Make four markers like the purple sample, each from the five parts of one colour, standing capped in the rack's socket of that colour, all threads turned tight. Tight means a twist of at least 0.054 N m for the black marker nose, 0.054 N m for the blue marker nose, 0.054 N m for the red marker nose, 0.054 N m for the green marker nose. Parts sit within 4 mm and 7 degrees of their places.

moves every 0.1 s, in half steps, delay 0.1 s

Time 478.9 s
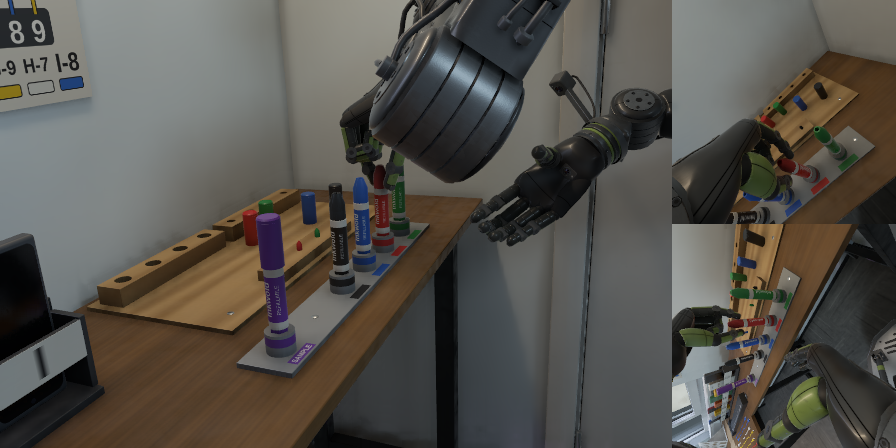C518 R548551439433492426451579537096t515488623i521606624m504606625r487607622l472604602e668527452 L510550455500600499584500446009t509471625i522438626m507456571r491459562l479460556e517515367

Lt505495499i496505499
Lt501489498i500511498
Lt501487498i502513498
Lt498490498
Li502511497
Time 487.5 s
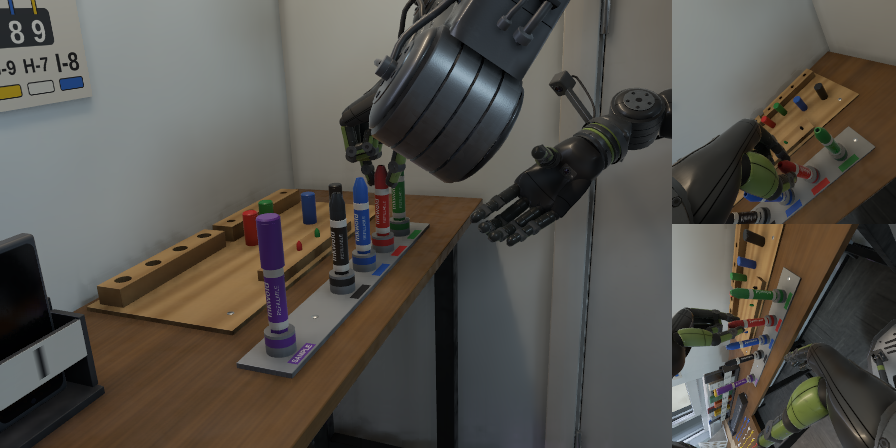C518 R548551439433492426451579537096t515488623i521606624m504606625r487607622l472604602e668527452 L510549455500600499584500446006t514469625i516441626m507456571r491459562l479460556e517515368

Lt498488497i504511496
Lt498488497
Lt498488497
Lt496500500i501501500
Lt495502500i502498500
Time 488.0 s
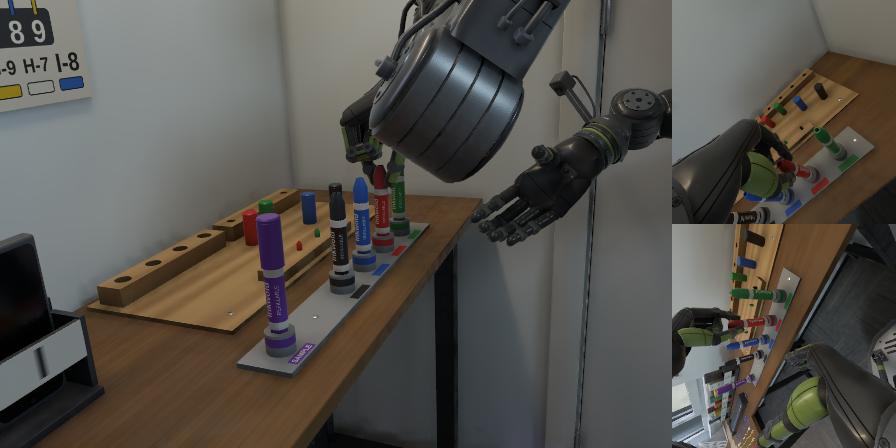C518 R548551439433492426451579537096t515488623i521606624m504606625r487607622l472604602e668527452 L510549455500600499584500447004t513468625i521442626m507456571r491459562l479460556e517516368

Lt495504500i503496500
Lt498504500i501497500
Lt502504500i497497500
Lt506502500i494498500
Lt507501500i493498500
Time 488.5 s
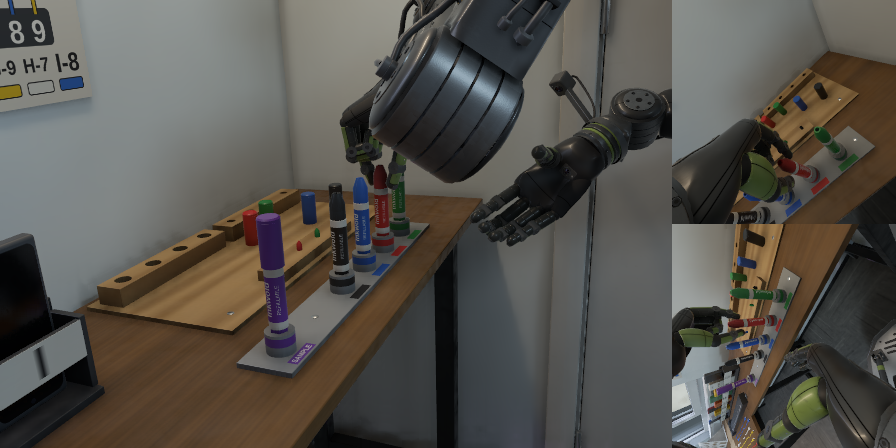C518 R548551439433492426451579537096t515488623i521606624m504606625r487607622l472604602e668527452 L510549455500600499584500446012t511473625i519437626m507456571r491459562l479460556e517516368

Lt506499500i496501500
Lt503494499i499506499
Lt501489498i501511498
Lt500487497i501513497
Lt498490498i502511497
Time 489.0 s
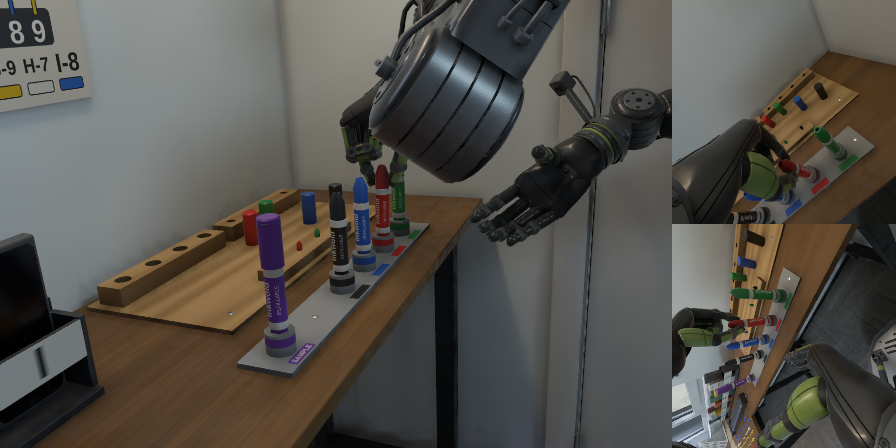C518 R548551439433492426451579537096t515488623i521606624m504606625r487607622l472604602e668527452 L510549455500600499584500446006t516469624i516440626m507456571r491459562l479460556e517515368

Lt498490498
hold
hold
Lt498490497
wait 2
Li502511496
Lt498490497
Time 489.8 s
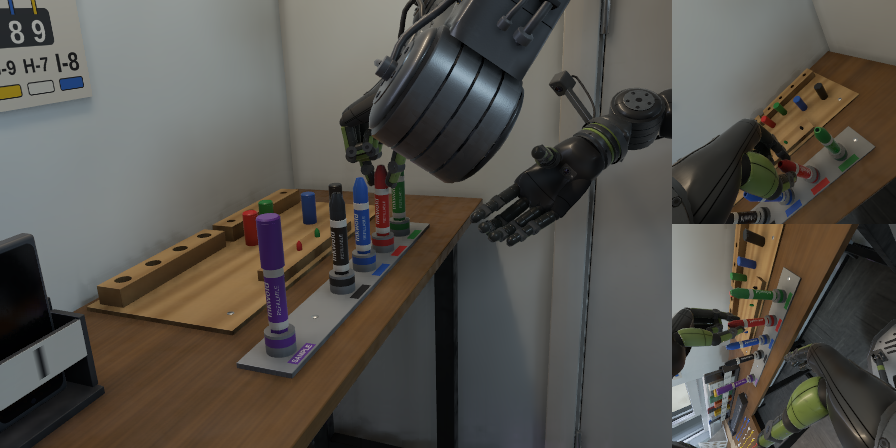C518 R548551439433492426451579537096t515488623i521606624m504606625r487607622l472604602e668527452 L510549455500600499584500446005t515469624i516441626m507456571r491459562l479460556e517516368

Lt498502500i502499500
Lt497505500i501496500
hold
Lt500503500
Lt503502500i498499500
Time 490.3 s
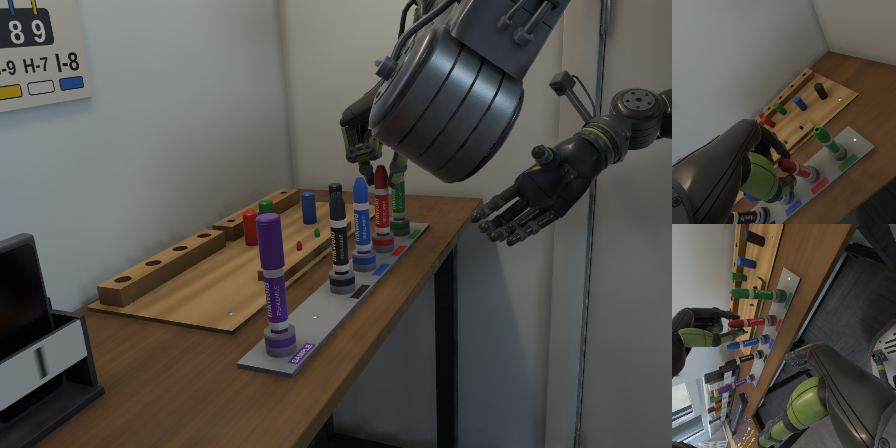C518 R548551439433492426451579537096t515488623i521606624m504606625r487607622l472604602e668527452 L510549455500600499584500446011t512473624i518437626m507456571r491459562l479460556e517516368

Lt504501500i497499500
Lt503499500i497501500
Lt502496499i499504499
Lt501490498i501509498
Lt501487498i502512498
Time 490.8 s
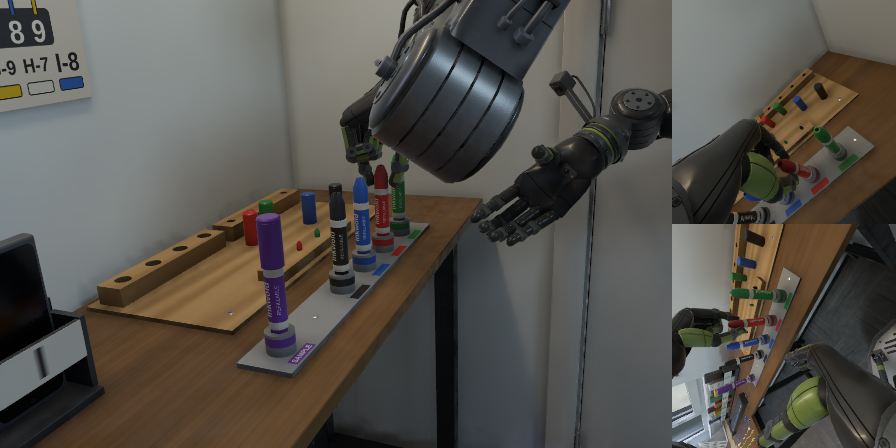C518 R548551439433492426451579537096t515488623i521606624m504606625r487607622l472604602e668527452 L510549455500600499584500446009t516472624i515439625m507456571r491459562l479460556e517515368

Lt498489498i502511497
Li502511497
hold
hold
Lt498490498
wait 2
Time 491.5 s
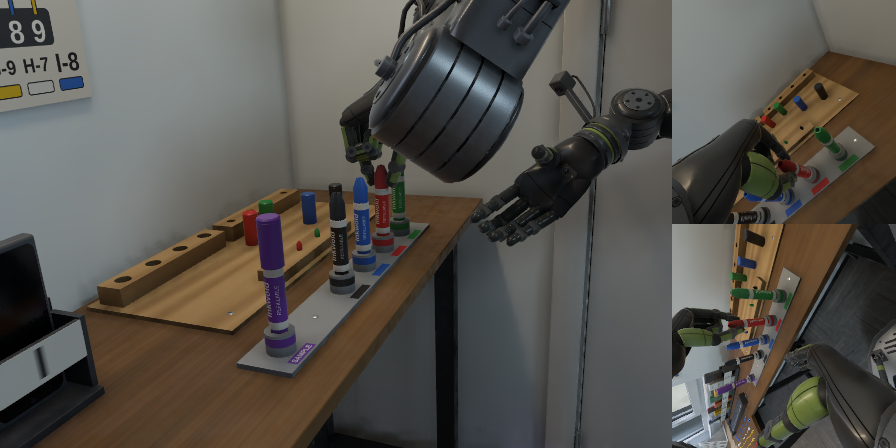C518 R548551439433492426451579537096t515488623i521606624m504606625r487607622l472604602e668527452 L510549455500600499584500446005t515469625i516441626m507456571r491459562l479460556e517515368

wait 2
Lt499501500i501500500
Lt499504500i501497500
Lt499505500i501496500
hold
Lt501502500i499498500
Lt502501500i498499500
Lt503500500
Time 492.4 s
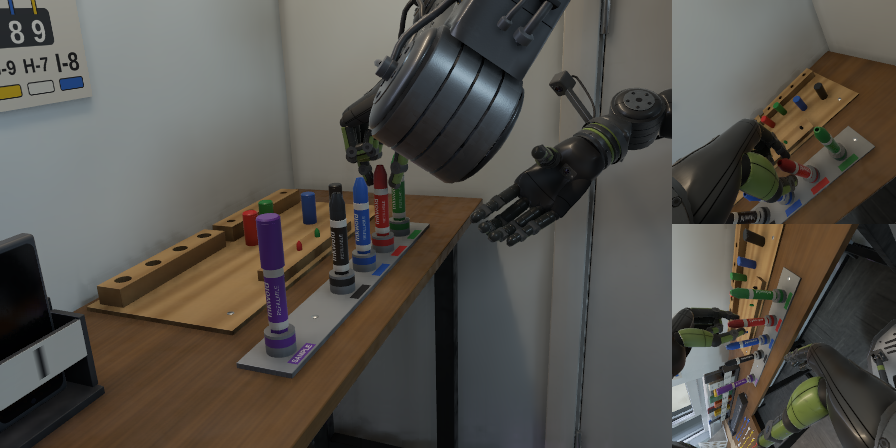C518 R548551439433492426451579537096t515488623i521606624m504606625r487607622l472604602e668527452 L510549455500600499584500446013t515473625i516436626m507456571r491459562l479460556e517516368

Lt502498499i499502499
Lt501493499i501507499
Lt500488498i501512498
Lt500488498i502513498
Lt498490498
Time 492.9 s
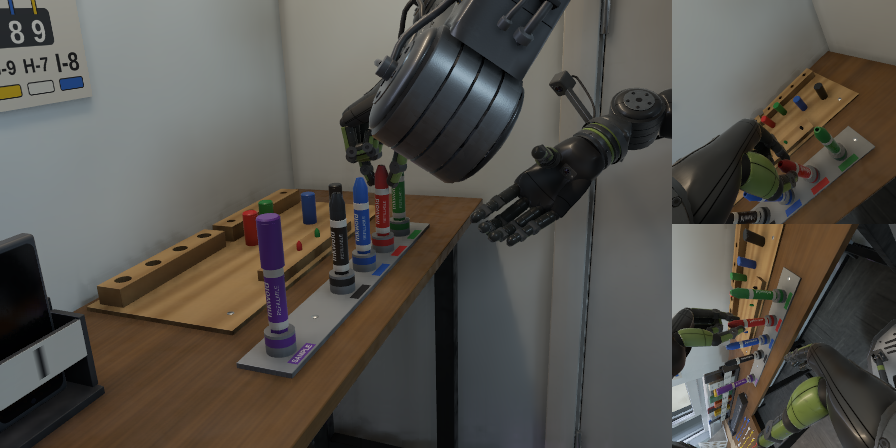C518 R548551439433492426451579537096t515488623i521606624m504606625r487607622l472604602e668527452 L510549455500600499584500446006t516469624i516440626m507456571r491459562l479460556e517515368

Li502511497
hold
Lt498490497
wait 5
Lt501494498i501507497
Lt500501500i500500499
Lt500505500i500495499
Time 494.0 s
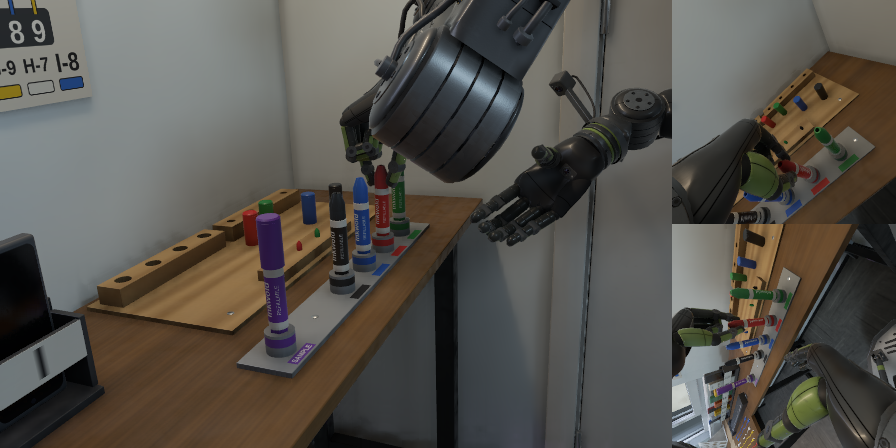C518 R548551439433492426451579537096t515488623i521606624m504606625r487607622l472604602e668527452 L510549455500600499584500446006t515469624i516441626m507456571r491459562l479460556e517516368

Li500496500
hold
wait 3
Lt500499500i499499500m500500502r500500502l500500501
Li499498500m499501503r499501503l500502503
Lm499500502
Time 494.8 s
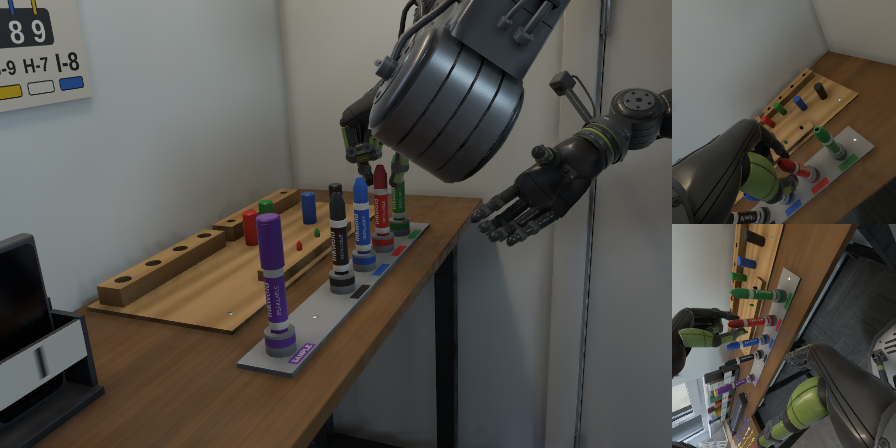C518 R548551439433492426451579537096t515488623i521606624m504606625r487607622l472604602e668527452 L510549455500600499584500446012t515473624i515436626m507456572r491459563l479460557e517515368

L500496500500496500500t500499500m500500502l500501502
L500490500500492500500r500500501
L501484502500488500500m500500501
L501482502500484500500
L503480501500480500500
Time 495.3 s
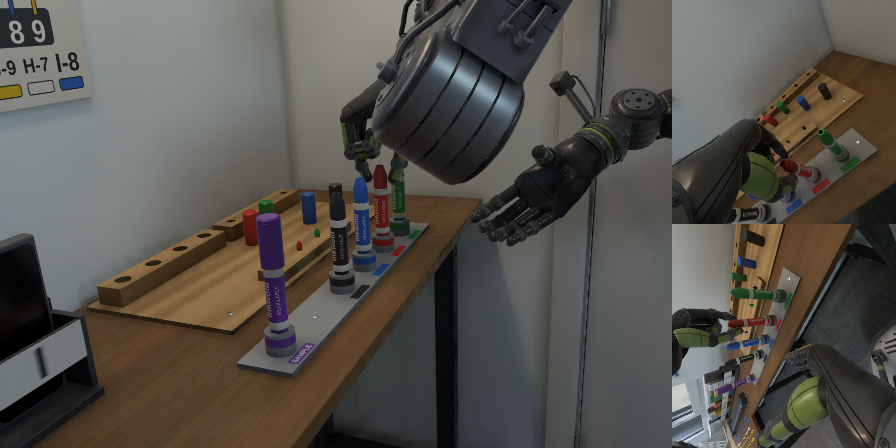C518 R548551439433492426451579537096t515488623i521606624m504606625r487607622l472604602e668527452 L510547455500600499588500453012t515472624i515434626m506456574r490460566l479461559e518517370

L503478501501480502500
L503478503501480502500
L503480501500480500500
L503482501500484500500
L503484501500486500500
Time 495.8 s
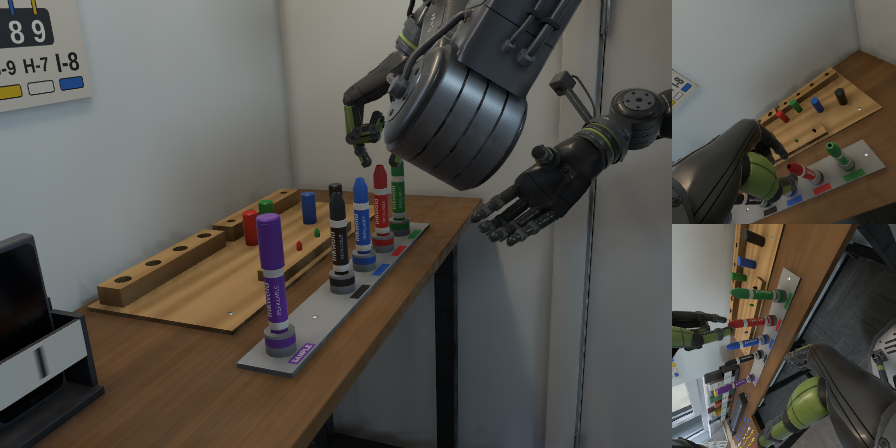C518 R548551439433492426451579537096t515488623i521606624m504606625r487607622l472604602e668527452 L510542455500600500595500468012t515472624i515434626m506456574r490460566l479461559e521519376

L503490501500490500500
hold
L502498499
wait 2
Lt500501500i500498500m500500501
Lt499509501i500491501m499500510
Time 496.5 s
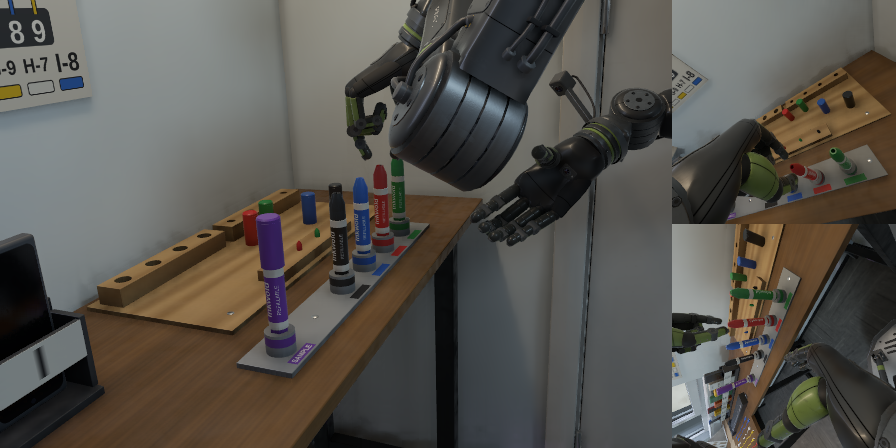C518 R548551439433492426451579537096t515488623i521606624m504606625r487607622l472604602e668527452 L511540455500600500597500475012t515472624i515434626m506456574r490460566l479461559e522520379

Lt500520502i503475502m498486534
Lt500532500i504471500m498463546
Lt501530498i505476499m499442538
Lt500520497i506484497m502450517
Lt500510498i505490498
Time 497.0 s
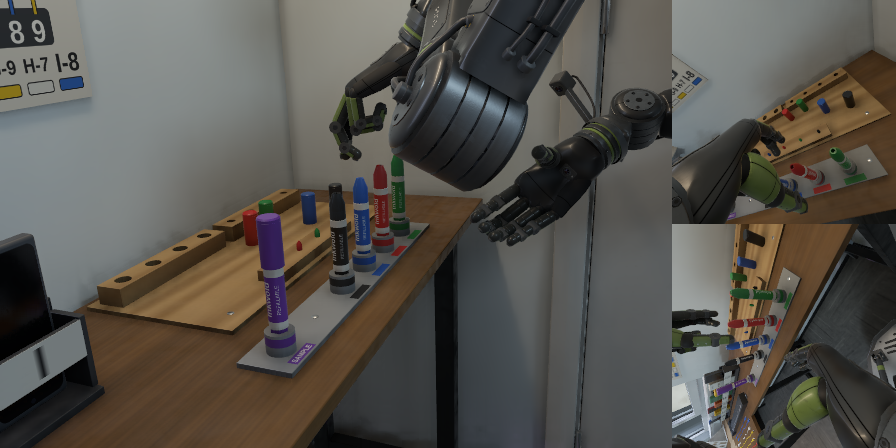C518 R548551439433492426451579537096t515488623i521606624m504606625r487607622l472604602e668527452 L511540455500600500597500475092t515508624i521400626m505404626r490460566l479461559e522520379

Lm502490499
hold
Lt500490501i500505501m500505499
L500504500t500483502i500512501m500512500
L500510500t500484501i500511500m500512500
